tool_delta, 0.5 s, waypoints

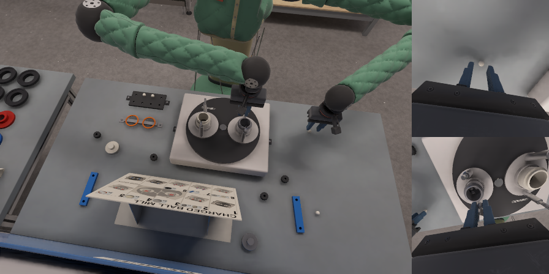R 139 719 463, 0 100 1, -99 0 14, 12. L 454 858 476, 0 100 1, -99 0 14, 30. Base. Camera 903, 0 89 45, 100 0 0

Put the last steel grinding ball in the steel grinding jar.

R506493529500501500488 L500501500 B500500500
